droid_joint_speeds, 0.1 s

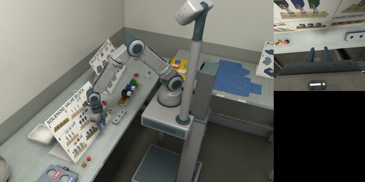R joints -47 37 3 105 8 45 42, 350 379 108, -17 -1 -98, 2 -100 1, 33. Torso joints 611. Base. Camera -262 1230 1148, 33 -73 -60, -91 -42 1

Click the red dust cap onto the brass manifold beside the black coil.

[-0.34, 0.57, 0.00, -0.90, -0.02, 0.28, 0.37, 0.70, 0.000, 0.000, 0.000, 0.00]
